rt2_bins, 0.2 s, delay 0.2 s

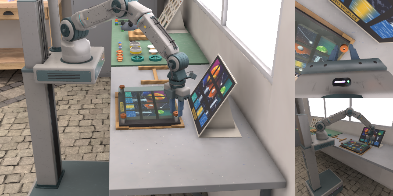R 561 -404 61, 0 0 -100, 70 -71 0, 35. Base. Camera 507 -1942 822, -4 91 -41, 100 4 0

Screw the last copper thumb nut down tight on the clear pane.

0 129 128 128 128 128 131 219 128 128 128
